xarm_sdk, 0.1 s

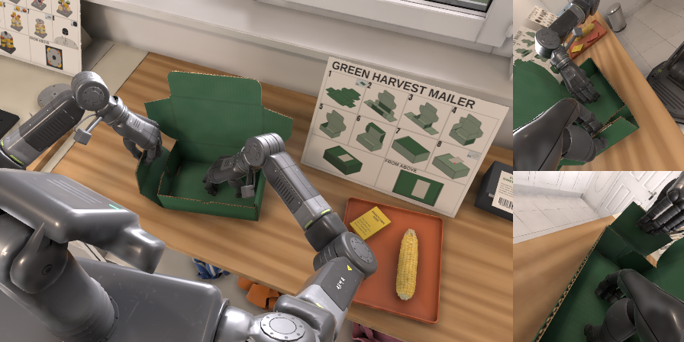R 471 -5 777, 1 0 -100, -1 100 0, 49, tips 14 15 125, 21 80 125, 4 80 125, -12 80 122, -27 82 110. L 460 191 892, -1 16 -99, -4 99 16, 0, tips 16 -40 124, 21 -51 125, 5 -52 125, -14 -51 122, -28 -50 110. Base. Camera -73 -234 1728, 55 14 -83, 21 -98 -3
right.set_servo_cartesian([470.6, -5.4, 777.5, -180.0, 0.4, -179.2])
right.set_gripper_position(435)
right.move_thumb(13.9, 15.5, 124.6)
right.move_index(20.7, 79.5, 125.3)
right.move_middle(3.9, 79.6, 125.3)
right.move_ring(-12.3, 79.7, 121.5)
right.move_little(-26.9, 82.1, 109.7)
left.set_servo_cartesian([460.1, 191.2, 891.7, 170.6, -0.2, -177.9])
left.set_gripper_position(0)
left.move_thumb(15.6, -39.7, 124.1)
left.move_index(20.8, -51.3, 124.8)
left.move_middle(5.2, -51.8, 124.6)
left.move_ring(-13.6, -51.1, 122.5)
left.move_little(-27.7, -50.4, 109.6)
base.move(0.0, 0.0, 0.0)

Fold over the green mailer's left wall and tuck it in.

right.set_servo_cartesian([468.9, -7.2, 764.7, -180.0, 0.1, -179.3])
right.set_gripper_position(454)
right.move_thumb(15.8, 15.5, 124.5)
right.move_index(20.4, 81.2, 125.8)
right.move_middle(3.2, 83.0, 126.2)
right.move_ring(-12.3, 79.0, 121.7)
right.move_little(-27.0, 82.2, 109.6)
left.set_servo_cartesian([462.6, 166.6, 898.4, 161.4, 0.0, -177.5])
left.move_thumb(21.4, -79.8, 99.8)
left.move_index(19.2, -30.8, 113.9)
left.move_middle(4.8, -42.3, 119.6)
left.move_ring(-11.2, -41.9, 117.8)
left.move_little(-26.7, -48.0, 108.7)
